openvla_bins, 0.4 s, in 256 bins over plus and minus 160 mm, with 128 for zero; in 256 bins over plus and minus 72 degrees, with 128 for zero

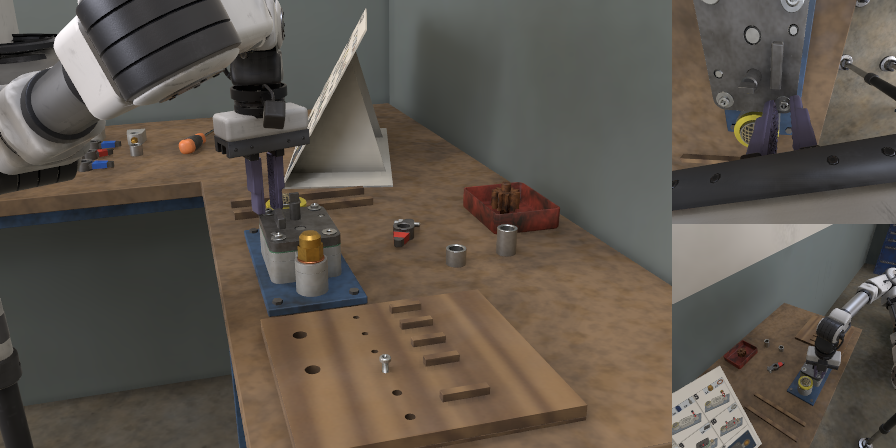R -90 -29 925, 4 93 36, -86 21 -46, 15. Base. Camera 383, -3 -93 -36

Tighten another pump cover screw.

127 128 127 126 79 109 34 128 128 128
